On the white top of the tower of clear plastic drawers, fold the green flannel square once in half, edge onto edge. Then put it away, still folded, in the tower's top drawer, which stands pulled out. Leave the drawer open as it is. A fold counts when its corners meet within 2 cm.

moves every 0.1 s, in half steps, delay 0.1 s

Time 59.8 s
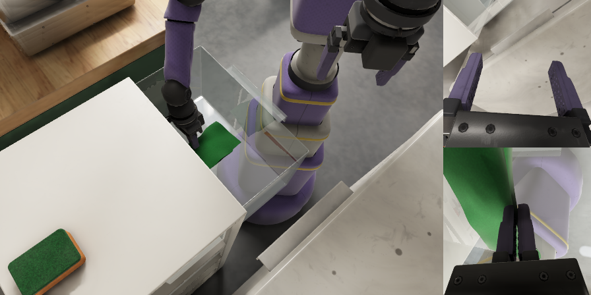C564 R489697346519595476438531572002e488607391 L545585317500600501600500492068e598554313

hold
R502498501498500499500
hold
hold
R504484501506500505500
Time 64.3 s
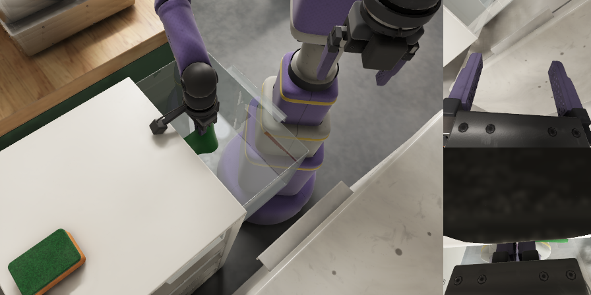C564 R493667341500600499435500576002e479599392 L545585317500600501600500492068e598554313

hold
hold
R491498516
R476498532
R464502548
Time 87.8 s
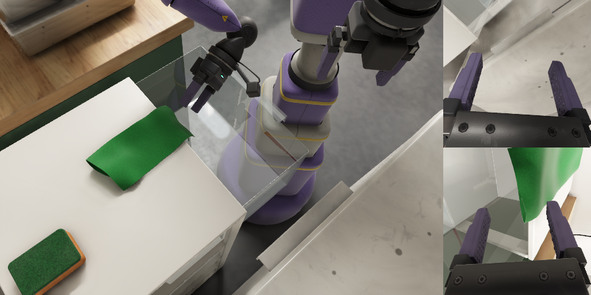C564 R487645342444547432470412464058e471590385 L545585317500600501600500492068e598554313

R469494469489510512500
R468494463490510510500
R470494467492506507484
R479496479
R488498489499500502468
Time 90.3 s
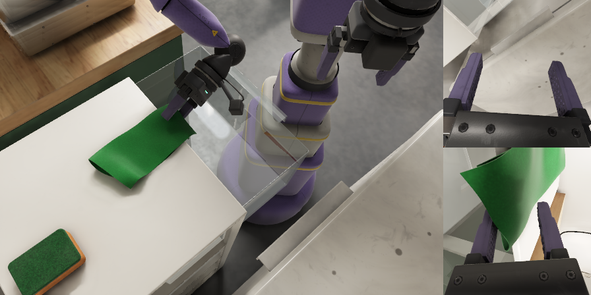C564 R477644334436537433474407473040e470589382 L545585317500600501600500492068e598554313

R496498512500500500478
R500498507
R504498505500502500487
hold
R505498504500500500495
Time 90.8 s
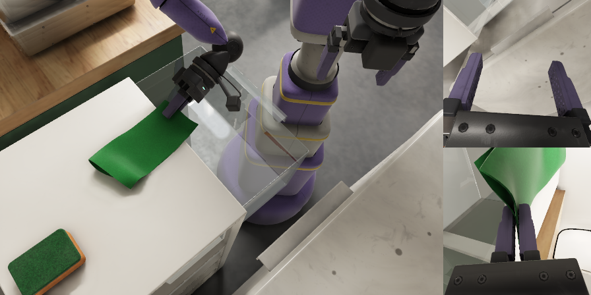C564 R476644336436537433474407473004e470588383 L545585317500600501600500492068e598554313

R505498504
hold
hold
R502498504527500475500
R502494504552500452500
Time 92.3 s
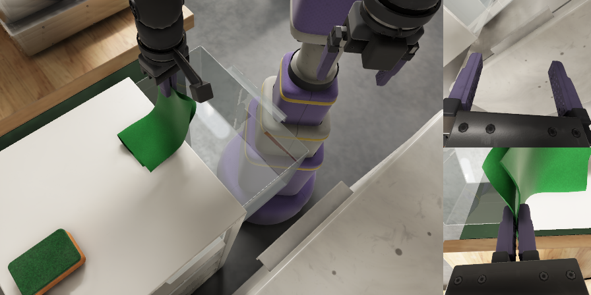C564 R481616334500600500429500430003e463549384 L545585317500600501600500492068e598554313

R533430487504508495500
R539438482501512498500
R546452480500514500500
R553468477498516503500
R561484476495518506500e513594420
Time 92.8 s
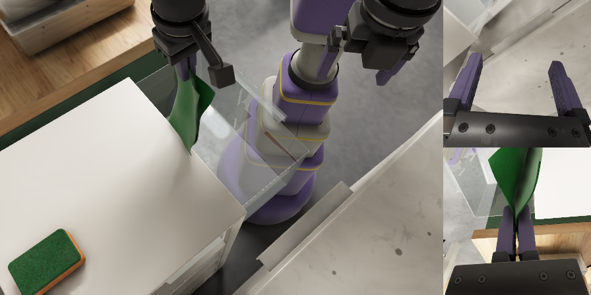C564 R492601329501600501421501438003e462563375 L544585317500600501600500492068e598554313

R565496477494520508500e522568419
R551500483494514505500e519538442
R524500495e510516477
Re502504497
hold
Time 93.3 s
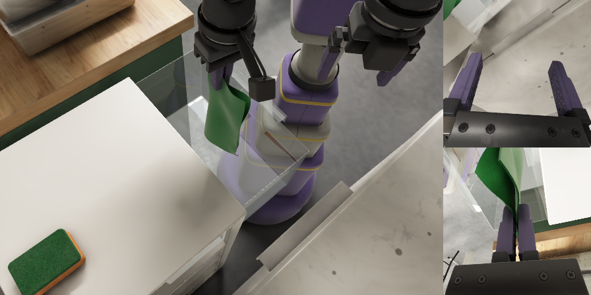C564 R502601325497600497416496446003e466572364 L545585317500600500600500492068e598553313

hold
hold
R504500501
R504500501
hold
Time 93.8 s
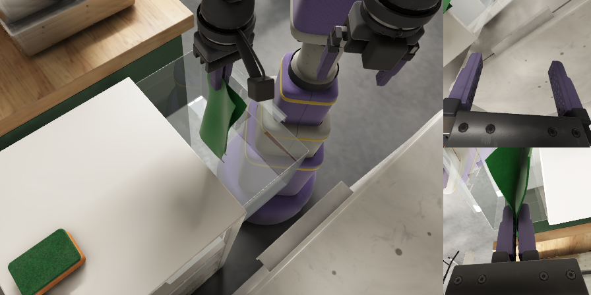C564 R502601325497600497416496446003e466572363 L545585317500600501600500492068e598554313

hold
hold
hold
hold
hold
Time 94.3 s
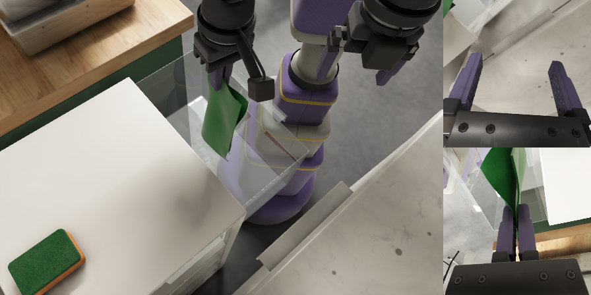C564 R502601325497600497416496446003e466572363 L545585317500600501600500492068e598554313

hold
hold
hold
hold
hold
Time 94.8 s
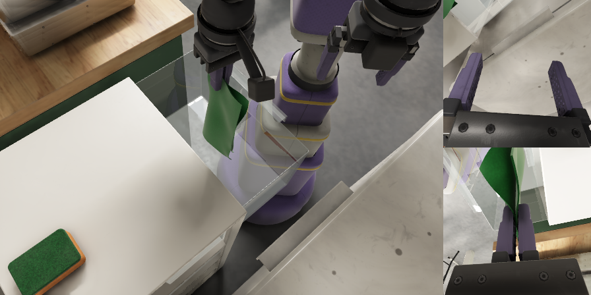C564 R502601325497600497416496446003e466572363 L545585317500600501600500492068e598554313

hold
hold
hold
hold
hold
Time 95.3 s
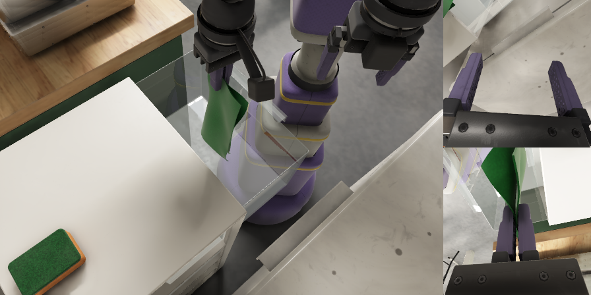C564 R502601325497600497416496446003e466572363 L545585317500600501600500492068e598554313

hold
hold
hold
R503500502500494500500 L496510505516490509497e512502497
R503500502502484501500e498494499 L488522506533478520493e522520494
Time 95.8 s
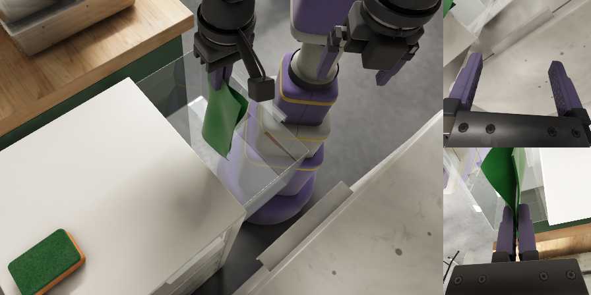C564 R502602325497600497417496445003e466573363 L544586318498600505600503495068e599554313

R502498501503478500500 L482532504547468528500
R502496501501474498500e495484504 L476538505556462532491
R503498502501472498500 L473538502559460535500
R502498504501470498500 L473536502561460536495
R502498504500470500500 L473534502559460538500
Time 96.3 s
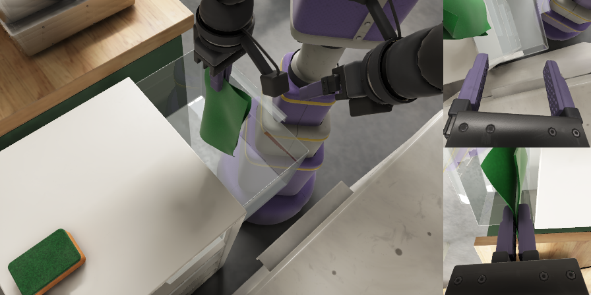C564 R502601325499600499433498426003e465569364 L537596318460579547590524537052e607572314

R503498502500472500500 L473534499559460538496
R503498502501472498500 L472532497561460536500
R502500501501472498500 L474532495559458535495
R500500503501476498500 L475532493559458535500
R502498504500484500500 L479530491559460535500
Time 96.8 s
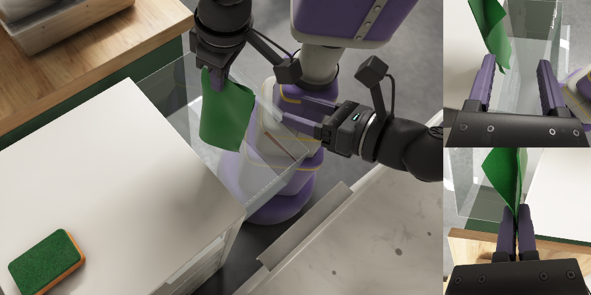C564 R502602325500600500455500411003e465569364 L529605316420527554559515579043e611595325

R503498502500492500500 L483524492548468529500
L485518496534476521500
L479510504517486511500
L475504513505496504497
L483502512
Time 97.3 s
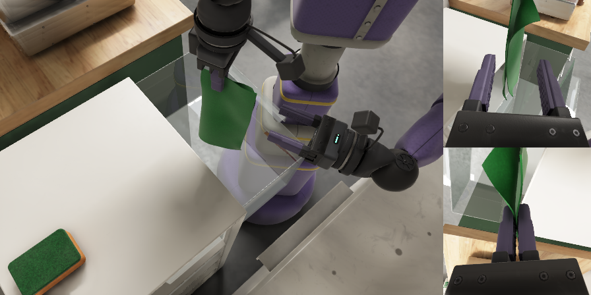C564 R502601325500600500458500409003e465569364 L522610315409500542542500591043e607605333

hold
hold
hold
hold
hold
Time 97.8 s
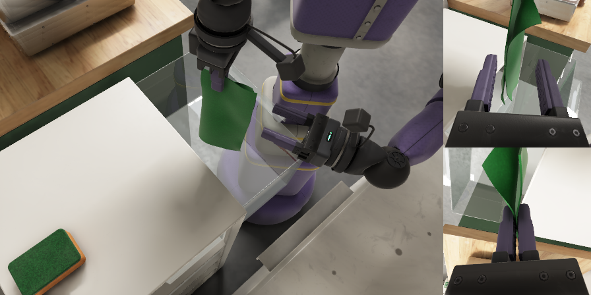C564 R502601325500600500458500409003e465570364 L522610316409500542542500591040e607605334

hold
hold
R502498504 L504496505
hold
hold
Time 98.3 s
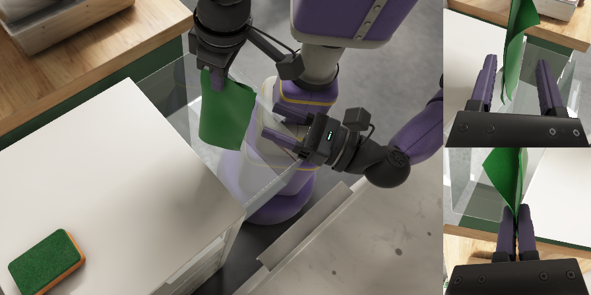C564 R502601325500600500458500409003e465569364 L522610316409500542542500591040e607605334

L503498502
hold
hold
L486502505509500517500
L470506507516500535495
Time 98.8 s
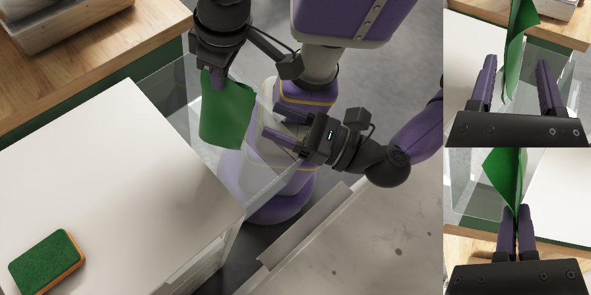C564 R502601325500600500458500409003e465569364 L520610316409494542542500591040e604606335

L460504512518500539500
L457500520518500536483
L457490523515500534500
R503498502 L465480523511500528492
L479474517508500519500
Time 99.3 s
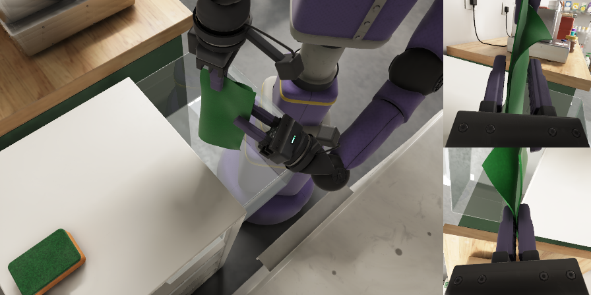C564 R501601325500600500458500409003e465569364 L508609320418458538542501591015e583605339

L496472509506500509500
L504468505502500504497
L506466505
L505468506
L502472507e515502497
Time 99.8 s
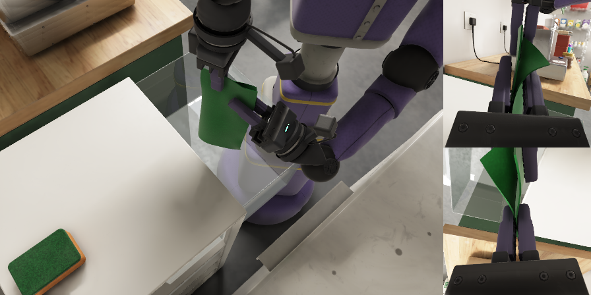C564 R502601325500600500458500409003e465569364 L508601321420453537542500591012e585607341

L504482505e508498493
hold
L503498502
hold
hold
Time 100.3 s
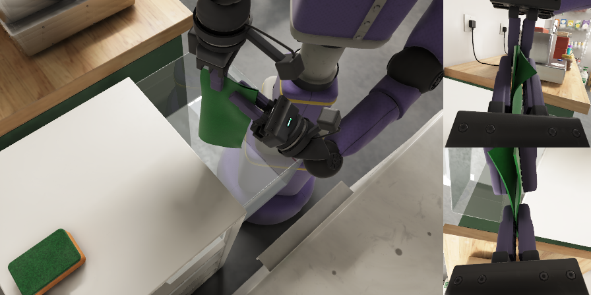C564 R502601325500600500458500409003e465569364 L508599322420453537542500591012e586607341

hold
hold
hold
hold
hold
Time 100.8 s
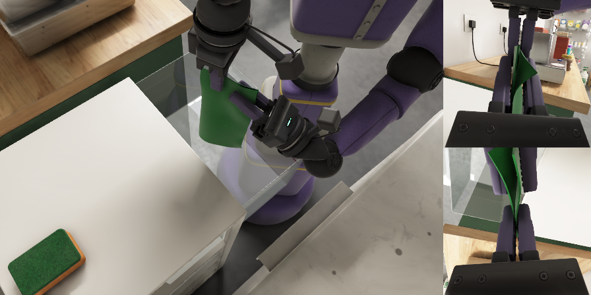C564 R502601325500600500458500409003e465569364 L508599322420453537542500591012e586607341

hold
hold
hold
hold
L503494502500498500496
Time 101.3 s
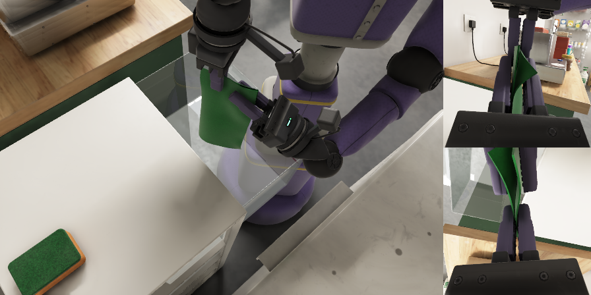C564 R502601325500600500458500409003e465569364 L508599322420453537542500591012e586607341

L504492501500498500494
L506494502500500500494
L504494501
hold
hold
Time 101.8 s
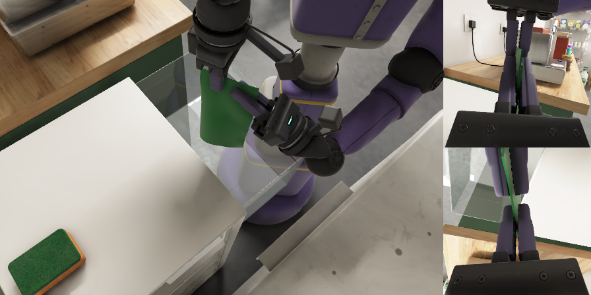C564 R502601325500600499458499409003e465569364 L508598322420453537542500591003e587608341

L504496501
hold
hold
hold
hold
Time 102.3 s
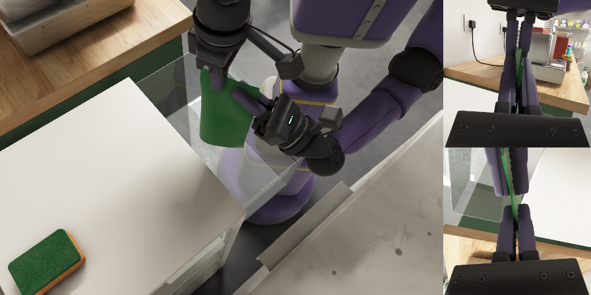C564 R502601325500600499458499409003e465569364 L508598322420453537542500591003e587608341

hold
hold
L504496501502500501513
L506498499502500501531
L507498500
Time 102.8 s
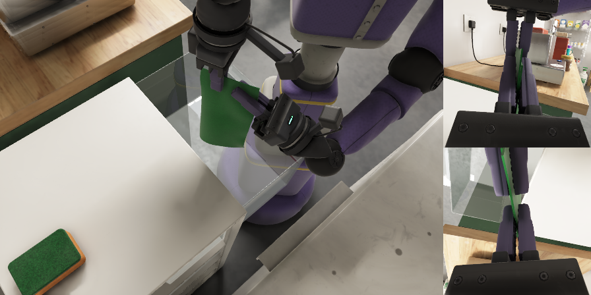C564 R502601325500600500458500409003e465569364 L508598322420453537542500591013e587608341

L509500502499498502537
L513502503
L516504502500500500500
hold
hold
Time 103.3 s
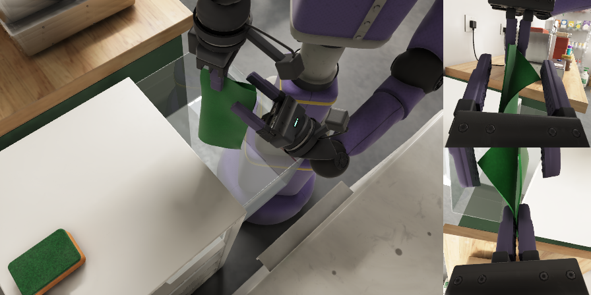C564 R502601325500600500458500409003e465569364 L511599322420453537542500591050e589609341

hold
hold
hold
hold
hold
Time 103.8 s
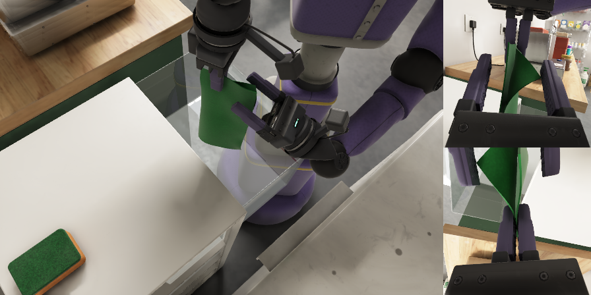C564 R502601325500600500458500409003e465569364 L510599322420453537542500591050e589609341

hold
hold
hold
hold
L500516503500500500504
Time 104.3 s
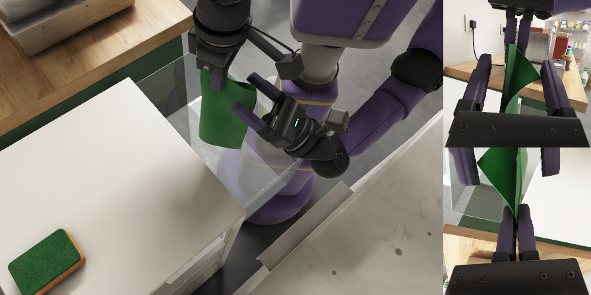C564 R502601325500600500458500409003e465569364 L510599322420453537542500591050e589609341

L498534503500500500490
L493538502
L490536503500500500471
L492522501
L497504500498500499487
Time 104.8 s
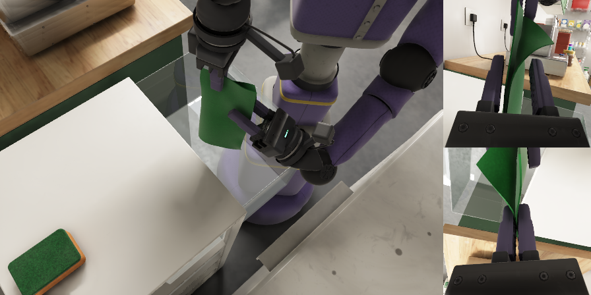C564 R501601325500600500458500409003e465569364 L508609321420452536542500591021e580604340

L502488501500500503500
L508476503502500507497
L509466504504500508500
L509464504504500508497
L509466502502500507500
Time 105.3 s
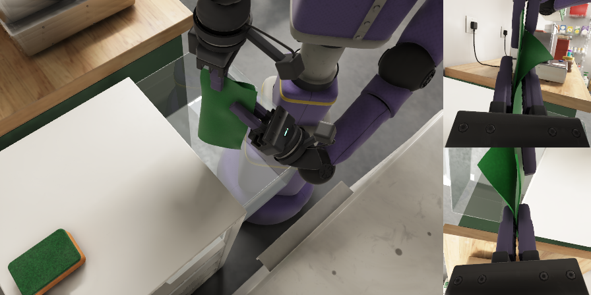C564 R502601325500600499458499409003e465569364 L508603321423447536542500591005e582606341

L508470499501500506503
L507476500
L507484500504500501500
L504492501516510495500
L503496500531522486500
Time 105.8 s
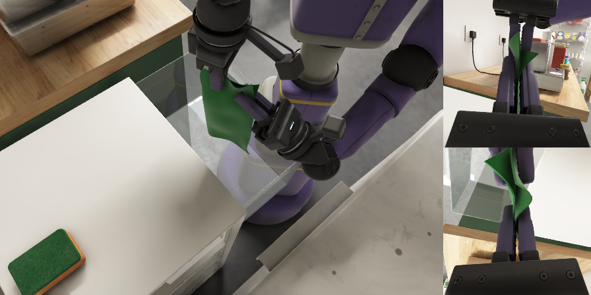C564 R502601325500600500458500409003e465569364 L509598321424445535545495589006e584607341

L500498497547534478500
L498500496562544472500
L496500495570550468500
L496504495572552465500
L494504495575554464500
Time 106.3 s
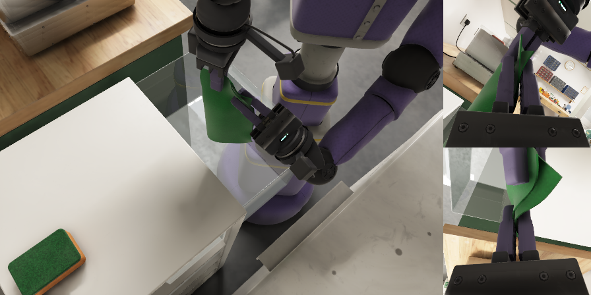C564 R502601325500600500458500409003e465569364 L508599318424445535565438543007e581604338

L494506495575554464500
L494506498567548468500
L496504502553538473497
L499500504531522483500
hold
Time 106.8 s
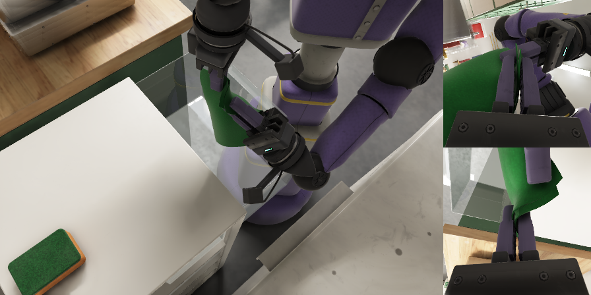C564 R501601325500600500458500409003e465569364 L506601317424445535550416478004e574597336

L505496504500500500504
hold
hold
L505496506500500500497
hold
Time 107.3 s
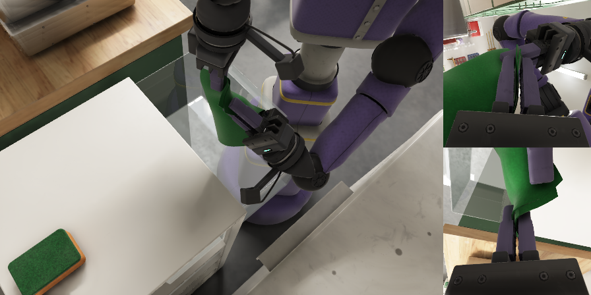C564 R502601325500600500458500409003e465569364 L506601317424445535550416477007e573596336

hold
L505496504500500500505
hold
hold
L505494506500500500497
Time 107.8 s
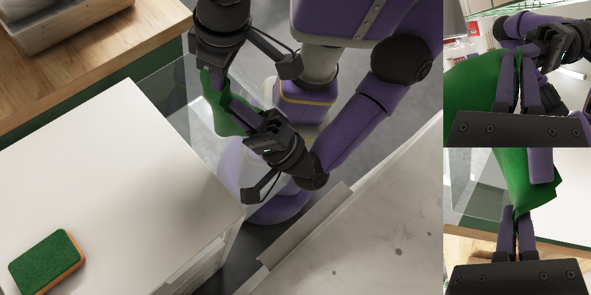C564 R502601325500600500458500409003e465569364 L505601317424445535550416477007e572595336

hold
L506496505
hold
hold
hold
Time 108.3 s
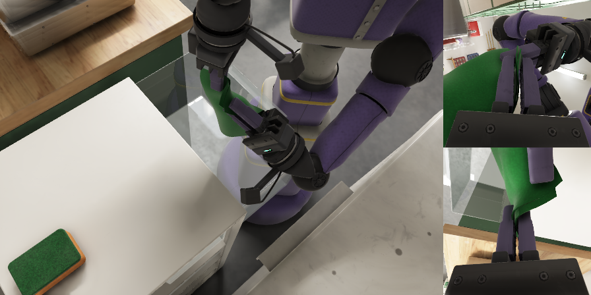C564 R502601325500600500458500409003e465569364 L506601317424445535550416477007e573596336

hold
L505496506500500500505
hold
hold
hold
